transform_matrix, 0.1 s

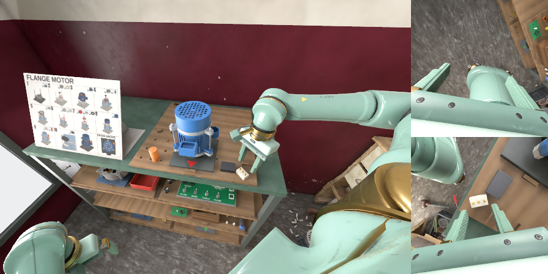R 335 -338 920, 0 14 -99, 100 -1 0, 47. L 402 191 749, 0 0 -100, 0 -100 0, 110. Base. Head -34 43. Camera 157 -47 1324, 61 -41 -68, -56 -83 0
right matrix: 0.010 1.000 0.000 0.335 0.990 -0.010 0.139 -0.338 0.139 -0.001 -0.990 0.920; gripper: 0.047
left matrix: 1.000 0.000 -0.001 0.402 0.000 -1.000 0.000 0.191 -0.001 0.000 -1.000 0.749; gripper: 0.110
base: 0.000 0.000 0.000
head: -0.593 0.742

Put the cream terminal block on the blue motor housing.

right matrix: 0.012 1.000 0.000 0.335 0.990 -0.011 0.138 -0.338 0.138 -0.002 -0.990 0.919
